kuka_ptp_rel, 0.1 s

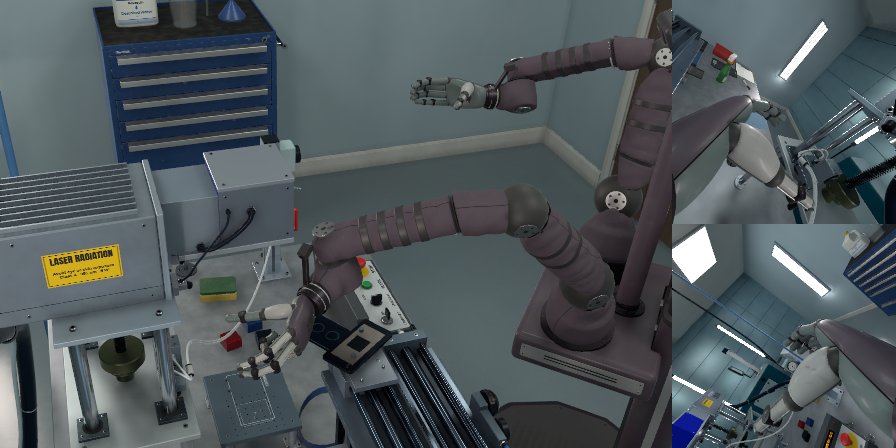R joints 0 -9 -4 123 107 39 -44, 531 -91 1284, 32 95 6, 95 -32 2, 114, tips 15 -24 137, 21 109 141, 4 109 141, -13 110 136, -28 111 118. L joints 41 22 13 79 66 -55 9, 569 772 1150, 71 66 -23, 68 -73 0, 114, tips 15 25 137, 24 -109 141, 6 -109 141, -9 -32 70, -23 -32 63. Torso joints 505. Camera -16 1635 2103, 35 -75 -56, -90 -44 3

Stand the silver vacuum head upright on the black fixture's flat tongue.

L: PTP_REL {A1 -0.01, A2 0.10, A3 0.01, A4 -0.22, A5 0.06, A6 0.04, A7 -0.14}
